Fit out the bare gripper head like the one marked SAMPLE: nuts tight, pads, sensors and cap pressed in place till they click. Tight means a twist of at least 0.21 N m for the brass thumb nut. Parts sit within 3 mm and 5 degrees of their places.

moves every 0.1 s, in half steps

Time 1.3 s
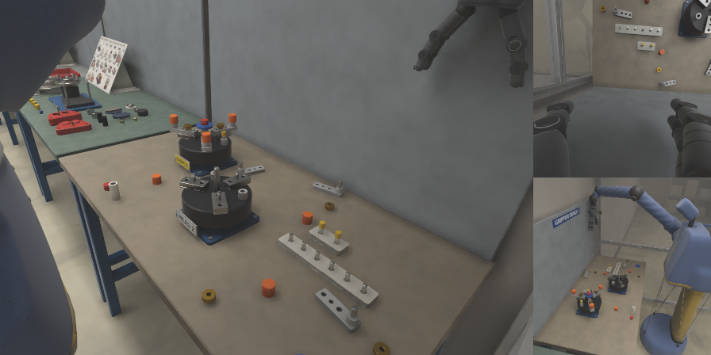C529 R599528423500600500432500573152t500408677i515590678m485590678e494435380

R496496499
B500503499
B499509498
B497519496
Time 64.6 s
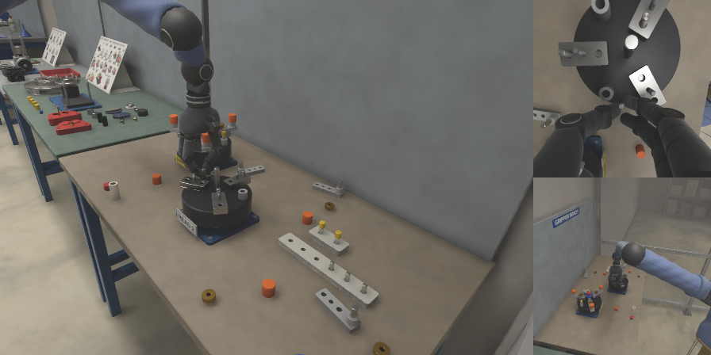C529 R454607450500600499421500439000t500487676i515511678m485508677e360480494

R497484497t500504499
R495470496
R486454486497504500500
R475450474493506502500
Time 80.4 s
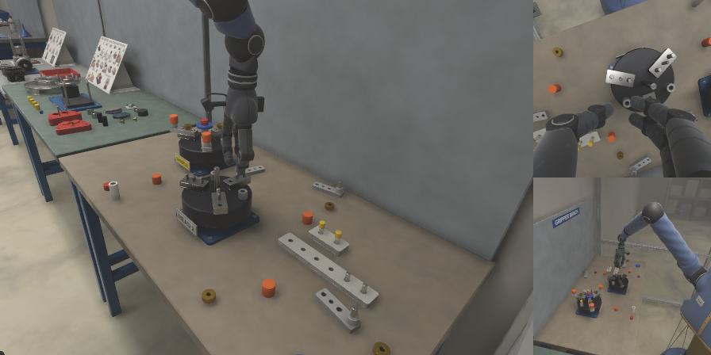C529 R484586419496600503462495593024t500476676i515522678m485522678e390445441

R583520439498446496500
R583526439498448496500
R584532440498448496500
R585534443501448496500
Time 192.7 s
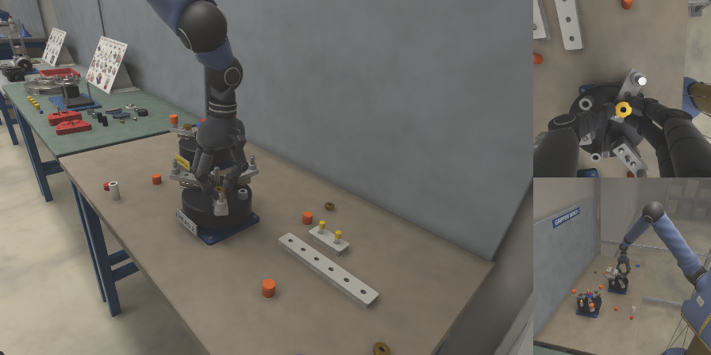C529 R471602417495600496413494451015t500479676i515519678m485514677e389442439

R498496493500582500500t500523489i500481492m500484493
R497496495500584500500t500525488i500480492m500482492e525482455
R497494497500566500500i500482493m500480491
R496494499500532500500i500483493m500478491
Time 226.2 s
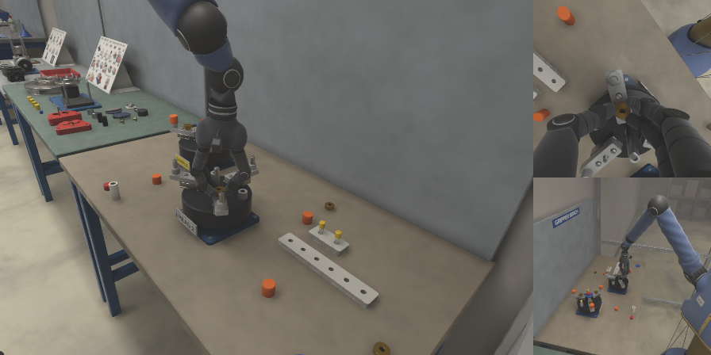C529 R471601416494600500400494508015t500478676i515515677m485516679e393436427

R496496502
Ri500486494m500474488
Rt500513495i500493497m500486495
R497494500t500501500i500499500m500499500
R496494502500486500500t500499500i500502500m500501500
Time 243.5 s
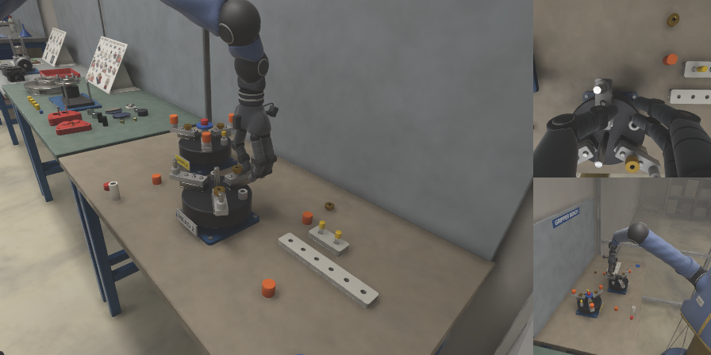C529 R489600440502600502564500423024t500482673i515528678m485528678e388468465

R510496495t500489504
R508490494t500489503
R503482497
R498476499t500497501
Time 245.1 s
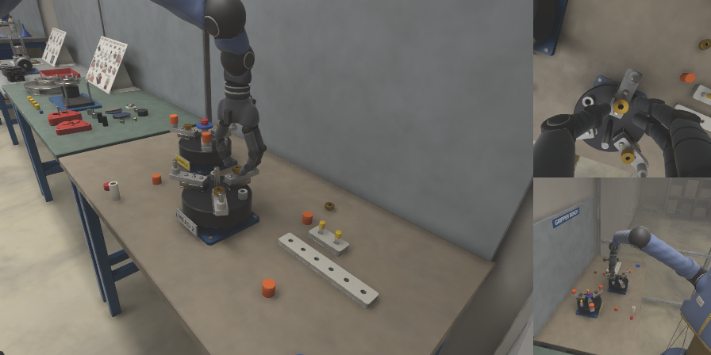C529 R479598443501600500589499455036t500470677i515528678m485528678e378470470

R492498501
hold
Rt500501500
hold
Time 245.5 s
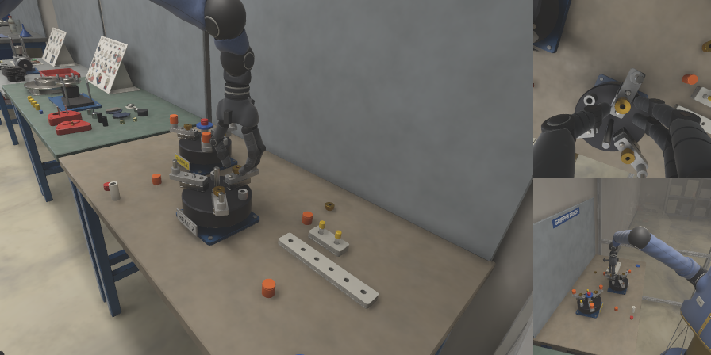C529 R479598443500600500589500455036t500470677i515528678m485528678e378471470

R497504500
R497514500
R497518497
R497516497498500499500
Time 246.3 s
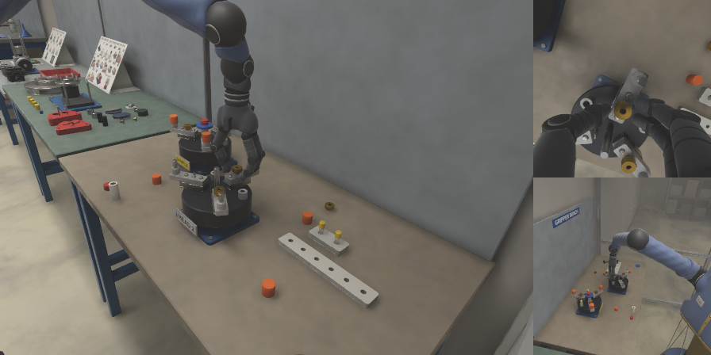C529 R479602443500600499589500455036t500470677i515528678m485528678e379474472

Rt500505500i500497501m500495500
Rt500506500i500496501
Rt500506500m500495500
Rt500506500i500494500m500494500
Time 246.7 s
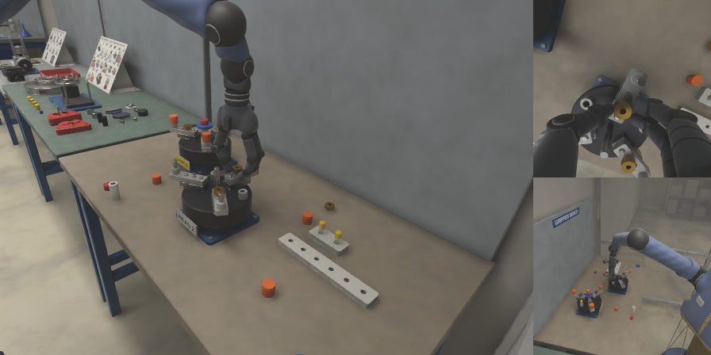C529 R479602443500600499589500455027t500476677i515526679m485524678e379474472

Rt500506500i500494500m500495500
Rt500501499i500497499m500494500
Ri500499499m500494500
Rt500500499m500494500
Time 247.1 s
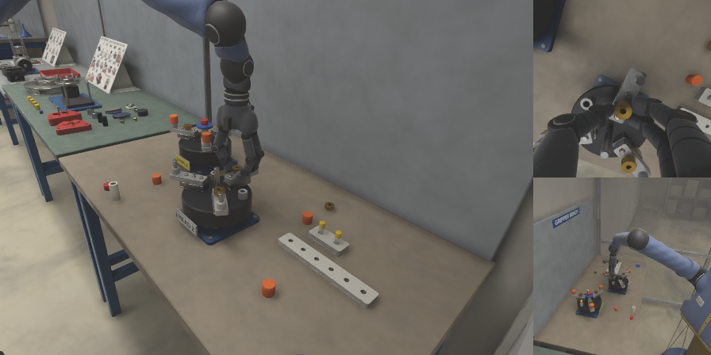C529 R479602443500600499589499455022t500476677i515525678m485517678e379474472

Rm500494500
Rm500498500
Rt500511496i500492498m500493497
Rt500521491i500484494m500486493
R496496499500504500500t500528487i500477492m500479490
R496496499500524500500i500477491e509492492
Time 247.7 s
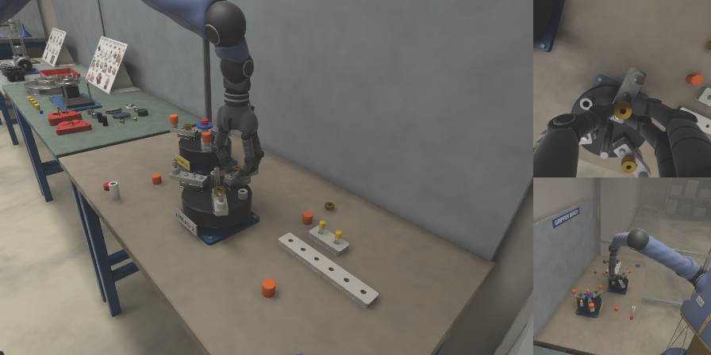C529 R479602443501600499589499454018t500479676i515524678m485514678e379474472

R496496499500548500500
R497496500502560501500i500479492m500479490
R499496502502562501500i500482493e518482481
R500498500502562501500i500484494m500476489
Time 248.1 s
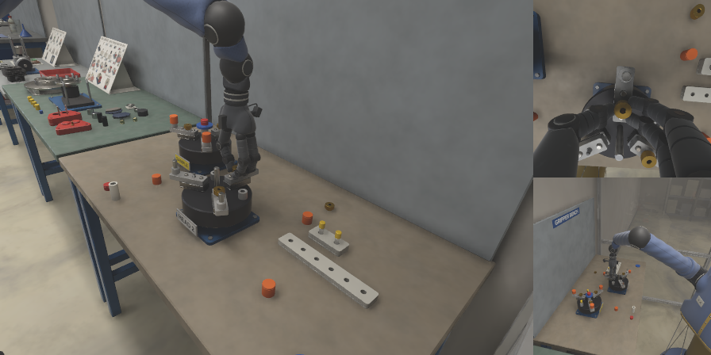C529 R479602443501600499565499424017t500479676i515519677m485517679e379470470

R498498499502558501500
R497500497502540501500i500487495m500474489
R495500496
Ri500490496m500470488
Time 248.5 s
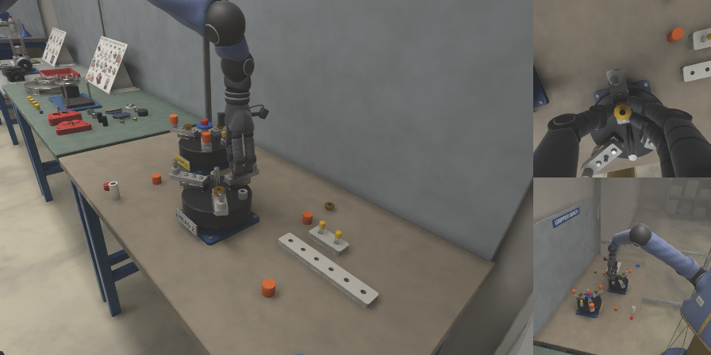C529 R479602443501600498543498410019t500479676i515517676m485523680e379468468

Rm500468486
Rt500520491i500492497m500475490
R494498495t500507497i500497499m500491497
R494496495503502500500t500499500i500501500m500501500
R493494499497484497500t500498500i500502500m500503500
R492490501491462495500t500497500i500503500m500504500e478522523
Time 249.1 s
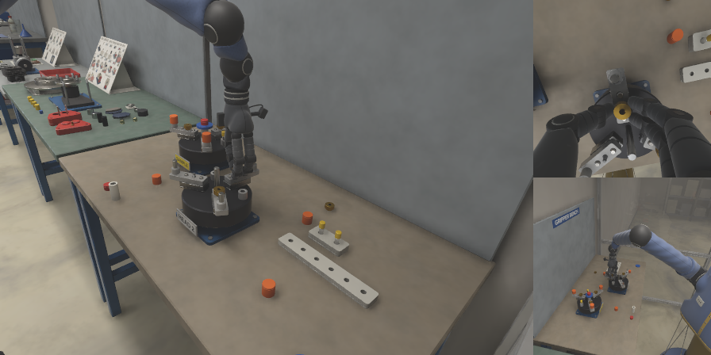C529 R479602443501600498544498410022t500476676i515518677m485522680e378469470

R492490501493436496500t500497500i500503500m500505500e479528524
R493494499498418499500e492530522
R495498496500408500500t500499500i500500499
R498500496500406500500t500501500e507528516
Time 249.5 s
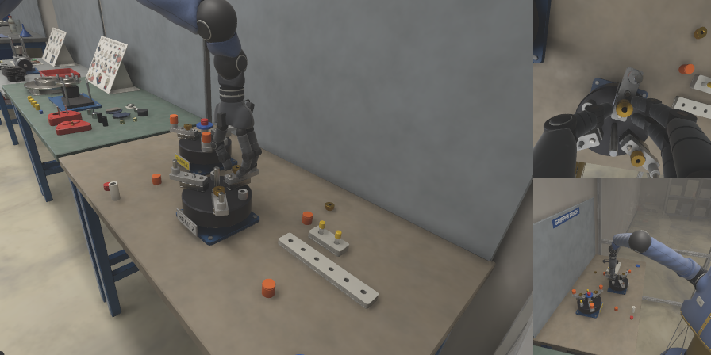C529 R478600443506600496587493450030t500473676i515524677m485527680e373474474

R498500496500434500500
R497498497502472501500
R497496497500494500500
R497496497
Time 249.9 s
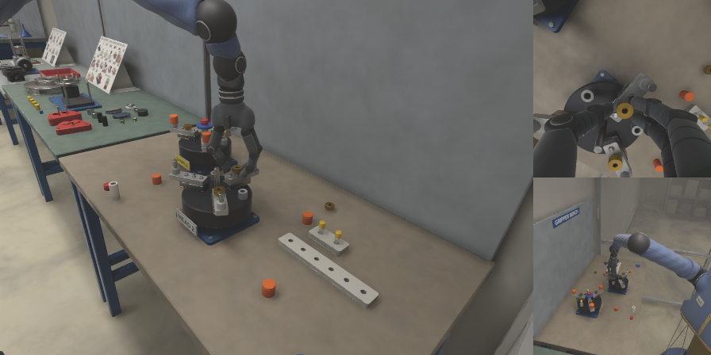C529 R478601443506600498597494479029t500475676i515523677m485528680e373476476

Rt500501500i500503501m500494498
Rt500505500m500490498
hold
Rt500504500i500502501m500494499
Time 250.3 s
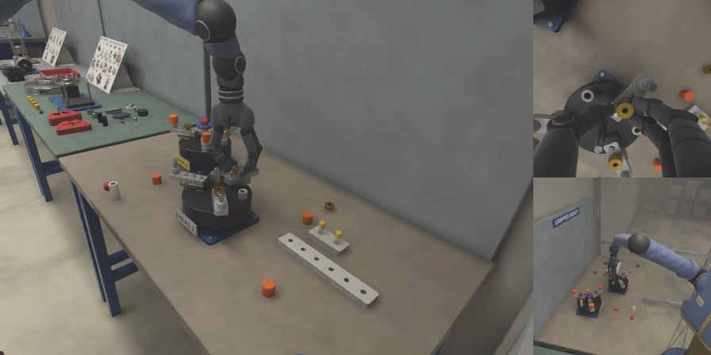C529 R478601443506600498597493478023t500478676i515526677m485520678e373476476

Rt500504500m500499500
Rt500501500
Rt500506498i500496499m500495498
Rt500511495i500490497m500489496
Rt500515494i500488496m500486495
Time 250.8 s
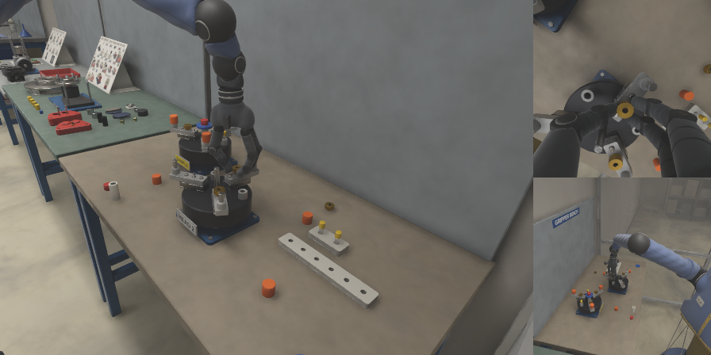C529 R478601443506600498597493478017t500481676i515523677m485518678e373476476

R500496500500524500500t500515494i500490497
R500496500500556500500t500517493i500489497m500486495
R502496501500576500500t500519491i500488496m500485494e514484486
R502494501501582498500t500522489i500486495m500484493
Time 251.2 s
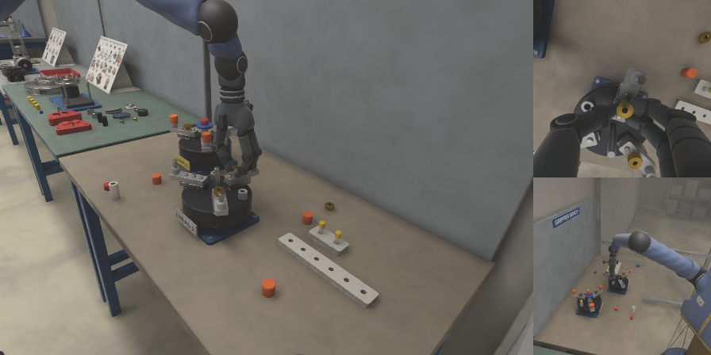C529 R478601443505600495581494441015t500481676i515522677m485516677e374474474

R502494501501584498500t500525488i500484494m500482492
R504494501498582499500e520480480
R503494500498560499500i500484494
R503494497501526498500m500483493
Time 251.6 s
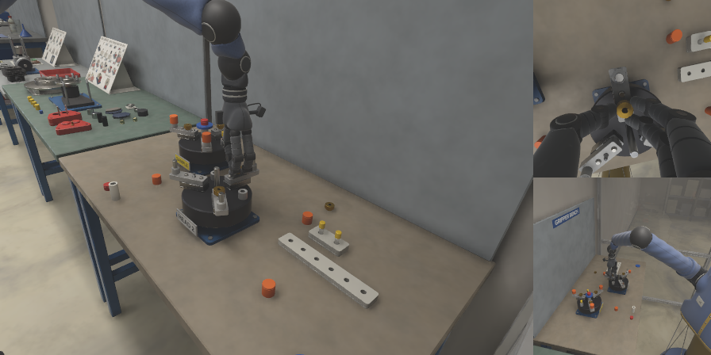C529 R478601444502600494544493410015t500482676i515522677m485516677e376469470

hold
hold
Rt500517493i500490497m500488496
R503492497t500504498i500497499m500497499
Rt500499500i500501500m500501500
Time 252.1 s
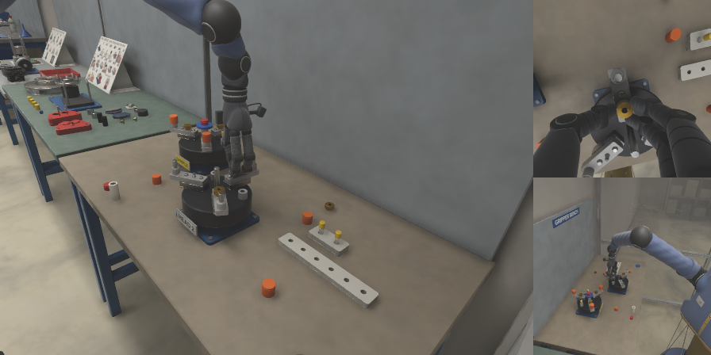C529 R478601444502600494543494410016t500481676i515522677m485516677e376469470

R501490496t500498500i500502500m500502500
R503488490506502502500t500498500i500504500m500504500
R511488483510500503500t500499499i500504500m500504500
R528492479509492502500t500500499i500501500
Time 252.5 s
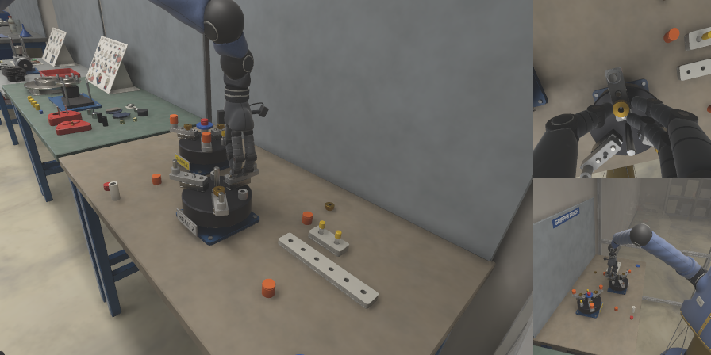C529 R479600443501600497543496410025t500474677i515524677m485518677e379467467

R544492482504482501500t500504498i500497500
R546494486500478500500t500509497i500497500
R538496483500478500500t500513496
R522496474500478500500t500515496
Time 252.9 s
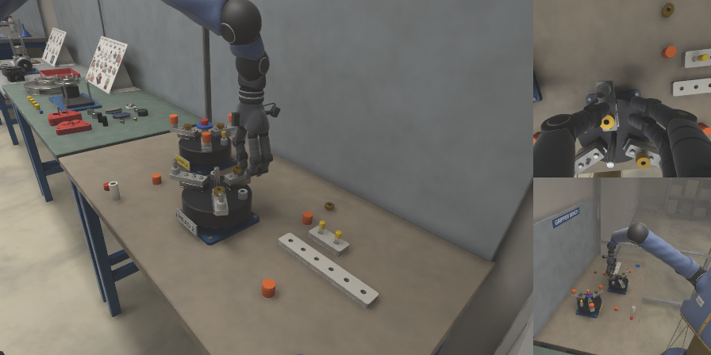C529 R488600440500600499555499417027t500472676i515523677m485521678e388469465

R507494467500478500500t500511497
R488494477501478498500t500500501i500501500m500503500e507506501
R471496488500478500500t500494502i500502501m500504500e491504508
R461496493500478500500e483508514
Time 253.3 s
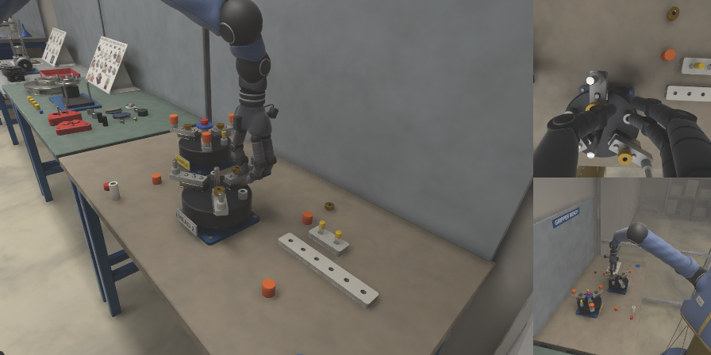C529 R487599435500600500568500426020t500481675i515523677m485523678e388469465

R458498494500478500500t500492502i500502501e480508514
R459500496500478500500t500489503
R464500506500478500500t500487504
R473498519500478500500t500488503
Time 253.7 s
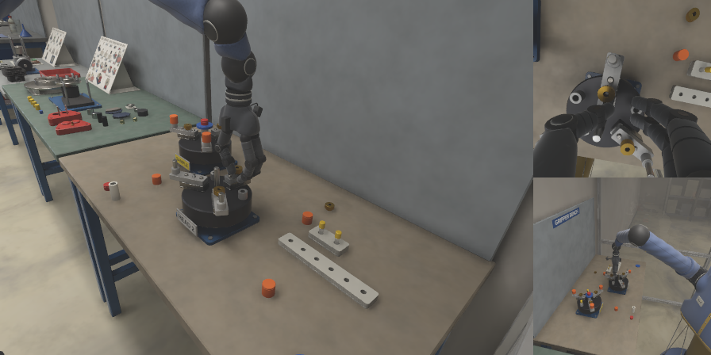C529 R480600435501600500579499438029t500474676i515525678m485525678e382470469

R483498530499480502500t500497501
R504498529499488502500t500502499
R525496523t500504499m500501500
R537496521
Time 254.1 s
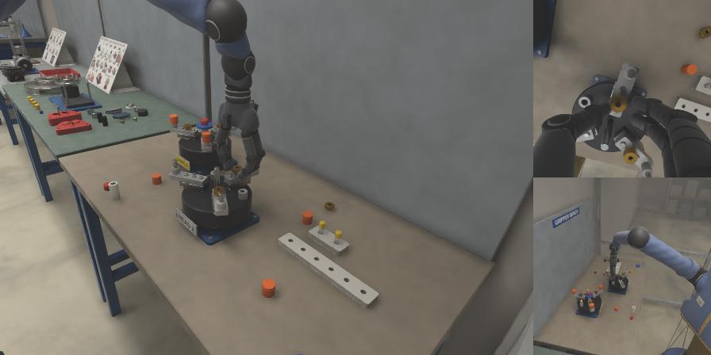C529 R480600441500600499584499446033t500469677i515525678m485525678e381472470

R540496518501500498500
R542498512t500509498e540506487
R540498499t500512498
R531496479t500513497
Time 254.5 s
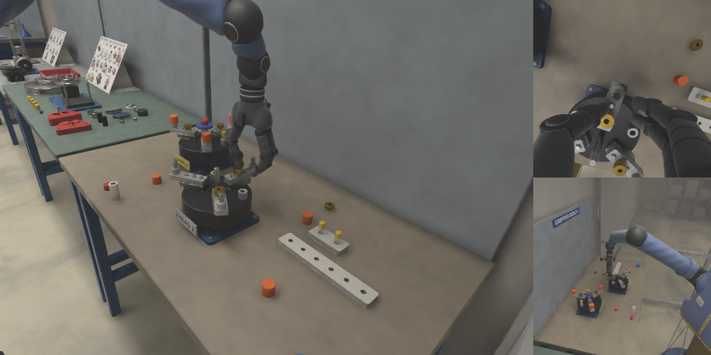C529 R489600444500600499584500446034t500469677i515525678m485526678e387472468

R517494464t500510498
R493494465t500504499
R471496473t500498501
R458496478t500495501
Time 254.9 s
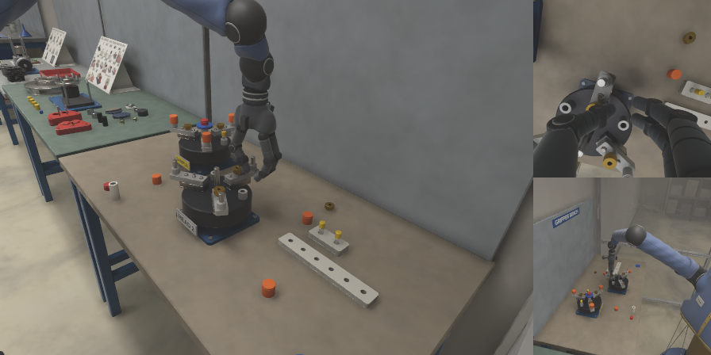C529 R489600438500600499584499446022t500481674i515525678m485526678e388472467

R454498480t500492502
R453500487t500488503
R457500498t500486504e481500507
R466498516t500487503
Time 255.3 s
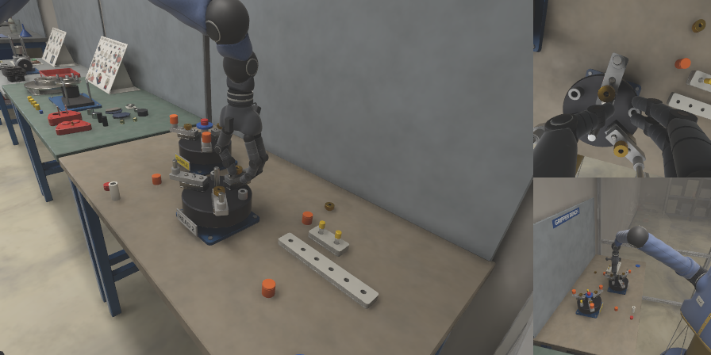C529 R480600435501600500584499446030t500473676i515525678m485526678e382471469

R478496529t500497501
R501498530t500502499
R523498525t500504499
R537498521
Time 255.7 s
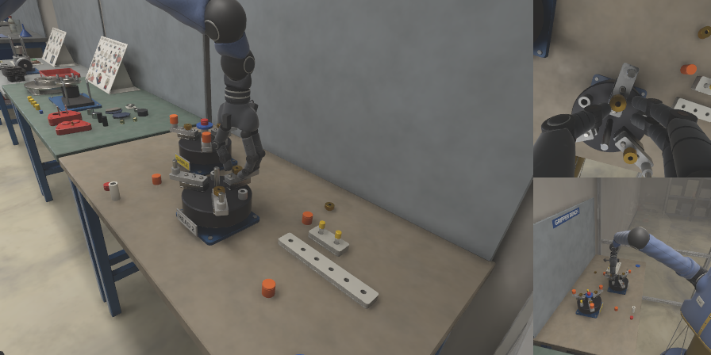C529 R480600441500600499584499446034t500469677i515525678m485526678e381472470

R540496518t500504499
R541496511t500509498
R540496499t500512498
R531496479t500513498e540502484
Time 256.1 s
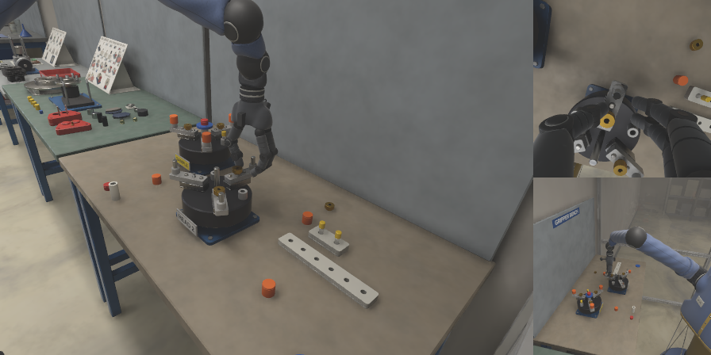C529 R489600444500600499584500446035t500468677i515525678m485526678e387473469

R517496464t500511498
R493496465
R471496473t500498500
R458496478t500495501
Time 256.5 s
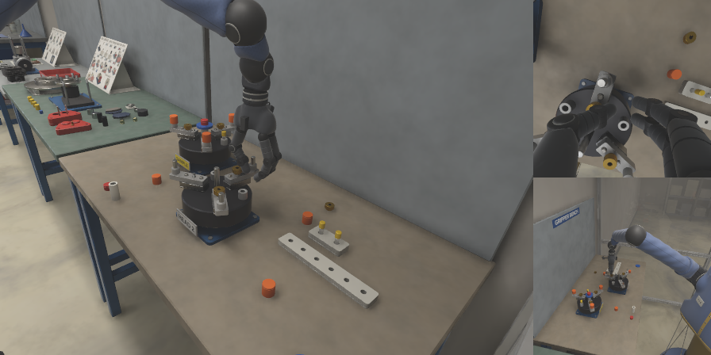C529 R489600438500600500584499446022t500481674i515525678m485526678e388472467

R454498480t500491502
R455500488t500488503
R457500498t500486504
R466498516t500487504
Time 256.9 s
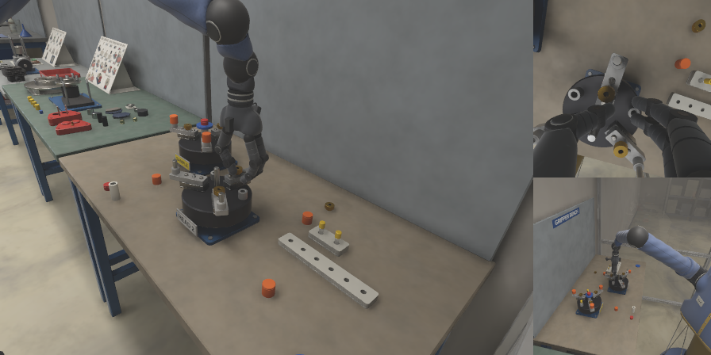C529 R481600435501600500584499446029t500474676i515525678m485526678e382472470

R478498529t500495501e486502507
R501498530t500502500e506502500
R523496525t500504499
R536496520
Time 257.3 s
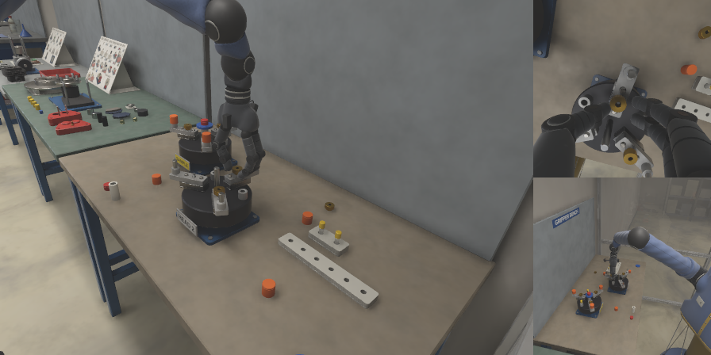C529 R480600441500600499584499446034t500469677i515525678m485526678e381472470

R540496518t500505499
R541498511t500509498
R540498499t500512497
R531496479t500513497
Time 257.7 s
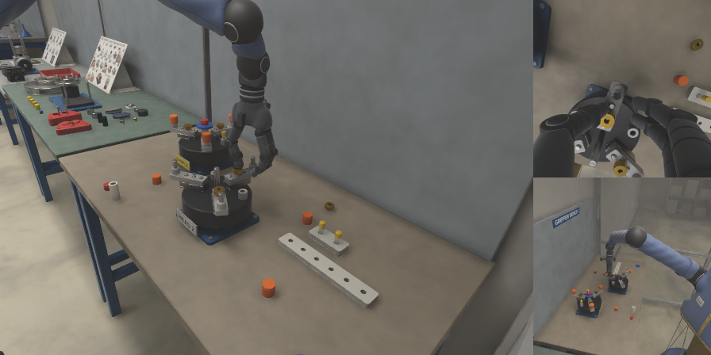C529 R489600444500600499584500446035t500468677i515525678m485526678e387473469

R517494464t500511497
R493494465t500502500
R471496473t500497501e494498500
R458498478
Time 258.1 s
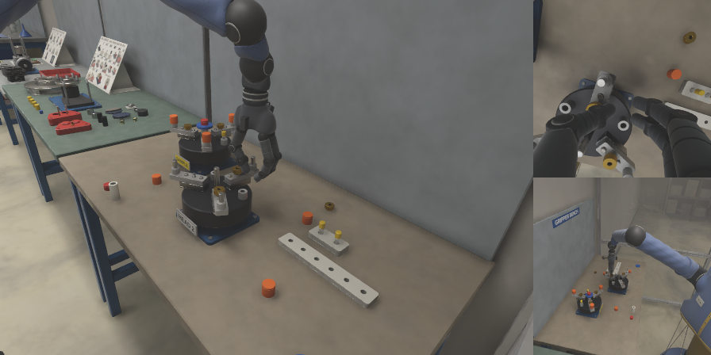C529 R489600438500600500584499446023t500480674i515525678m485526678e388472468

R454498480t500492502
R455500488t500489503
R457498498t500486504
R465498517t500487504
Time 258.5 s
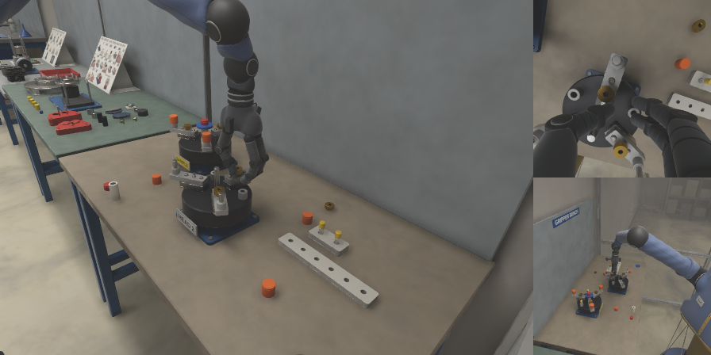C529 R482600434501600500584499446026t500477675i515525678m485526678e382472470

R477498530t500496501
R501498530t500502499
R523498525t500504499e526504493
R537498521
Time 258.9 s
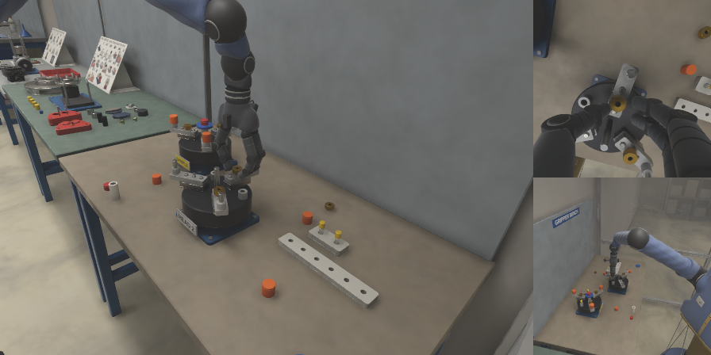C529 R480600441500600499584499446034t500469677i515525678m485526678e381472471

R540496518t500505499
R541496511t500509498
R538496498t500512497
R531496479t500513497
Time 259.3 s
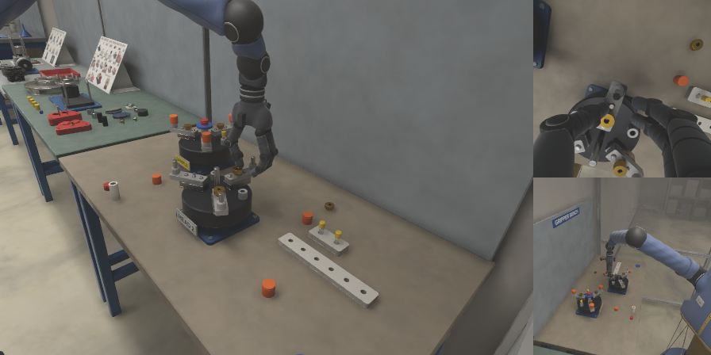C529 R489600444500600499584500446034t500469677i515525678m485526678e387473469

R517496464t500510498
R493496465
R471496473t500498501e494498500
R458496478t500495501
